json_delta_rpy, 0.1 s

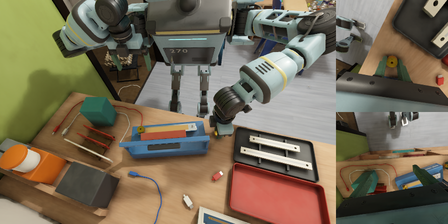R 388 -189 235, 0 0 -100, 0 100 0, 110. L 532 154 18, 0 0 -100, 99 17 0, 28. Camera 841 56 624, -54 -17 -82, -14 98 -11

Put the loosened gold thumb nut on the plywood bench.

{"left": {"position": {"x": 0.9, "y": -0.4, "z": 6.0}, "grip": 0.41}}
